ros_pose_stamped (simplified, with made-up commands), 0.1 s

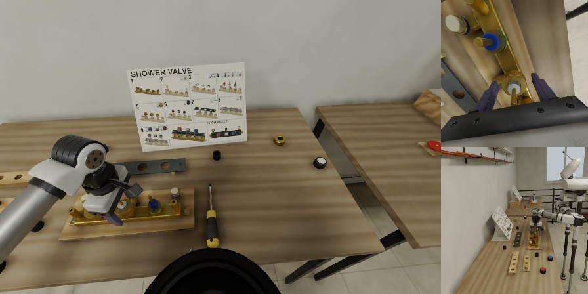R 510 231 70, 0 0 -100, -98 18 0, 69. Base. Head -6 47. Camera 249 -8 565, 68 -7 -73, -10 -100 0
pose: {position: {x: 0.5097, y: 0.2308, z: 0.0702}, orientation: {x: -0.642, y: 0.767, z: 0.000, w: 0.001}}
gripper: {position: 0.0689}
base: {forward: 0.0000, left: 0.0000, turn_left: 0.000}
head: {pan: -0.099, tilt: 0.819}

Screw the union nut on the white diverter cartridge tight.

pose: {position: {x: 0.5097, y: 0.2308, z: 0.0702}, orientation: {x: -0.745, y: 0.667, z: 0.000, w: 0.001}}
base: {forward: 0.0000, left: 0.0001, turn_left: 0.000}
